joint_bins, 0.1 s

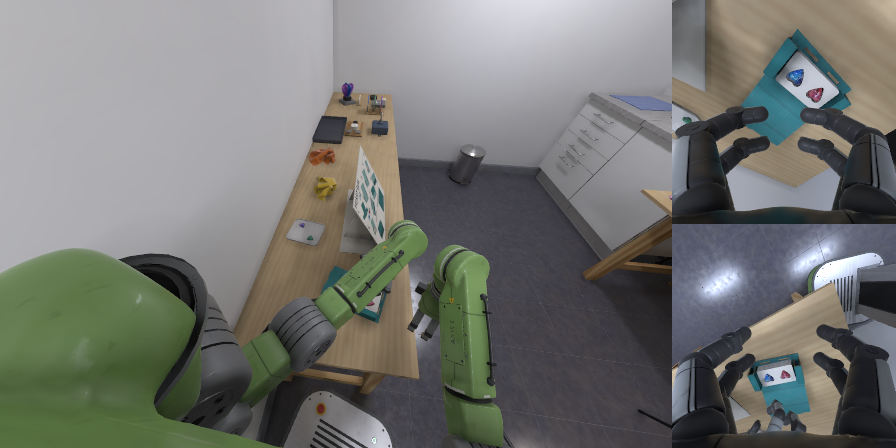R joints -17 -34 85 64 115 153 -37, 420 -91 145, 0 -1 -100, -98 18 0, 72, tips 18 -44 146, 18 44 146, -18 44 147, -18 -44 147. L joints -24 -14 87 28 36 -135 113, 483 86 117, 0 26 -97, -75 -64 -17, 31, tips 18 23 131, 18 -24 131, -18 -23 131, -18 24 131. Torso joints 732. Base. Head 24 47. Camera 106 39 778, 62 28 -74, 41 -91 0

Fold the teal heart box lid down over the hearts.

128 128 128 128 128 128 128 146 128 128 128 128 128 128 128 128 128 128 128 128 128 129 128 128 128 128 128 62 128 128 128 128 128 128 128 128 128 128 128 128 128 127 116 136 128 128
